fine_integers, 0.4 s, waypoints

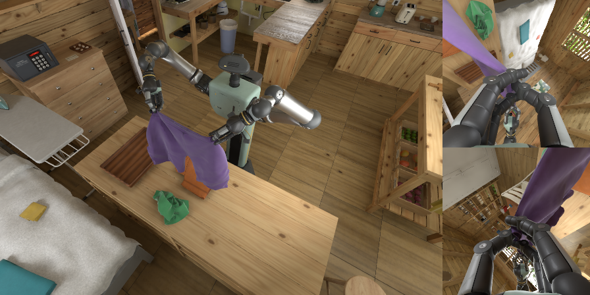R 585 -113 622, 52 62 -58, -71 -6 -70, 0, tips 0 -4 143, 23 -9 142, 0 11 150, -23 -7 142. L 556 221 623, 62 -52 -58, 71 6 70, 0, tips 0 -1 141, 23 10 141, 0 -14 151, -23 10 141. Base. Camera 1009 566 1312, -50 -34 -80, -58 81 2
58466,-11341,62231,-17919,12624,-963,0,0,-439,14294,2303,-873,14177,0,1078,15046,-2303,-679,14196,55577,22117,62275,16851,14115,1960,0,0,-105,14082,2303,996,14145,0,-1449,15144,-2303,1049,14123,0,0,0

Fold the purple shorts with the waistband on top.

58514,-11347,62254,-17907,12621,-964,0,0,1223,13301,2303,-907,14058,0,-1219,14020,-2303,-844,14083,55549,22185,62308,16854,14122,1968,0,0,-1301,13315,2303,879,14164,0,1045,13994,-2303,1128,14046,-21,-88,-9
